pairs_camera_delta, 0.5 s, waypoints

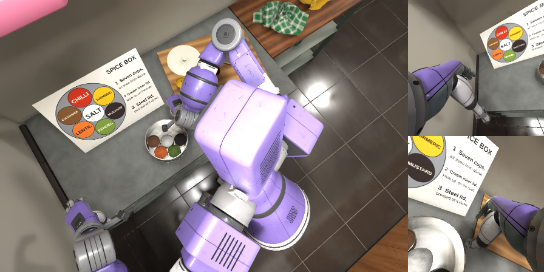R -131 -107 1003, -11 22 97, -36 -92 17, 40, tips 15 9 124, 15 84 125, 6 43 74, -10 40 66. L -316 222 685, -5 25 97, 84 54 -9, 96, tips 15 12 123, 21 -106 124, 4 -106 125, -13 -107 122. Base. Camera 1060, 5 -25 -97

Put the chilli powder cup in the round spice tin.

R: position x=+121 y=-147 z=+47 rotation rx=+6.1 ry=+2.4 rz=-26.0 grip=+1 thumb thumb_x=+0 thumb_y=+0 thumb_z=+0 index index_x=+0 index_y=+0 index_z=+0 middle middle_x=+0 middle_y=+0 middle_z=+0 ring ring_x=+0 ring_y=+0 ring_z=+0 | L: position x=+0 y=+0 z=+0 rotation rx=-0.1 ry=-0.1 rz=+0.0
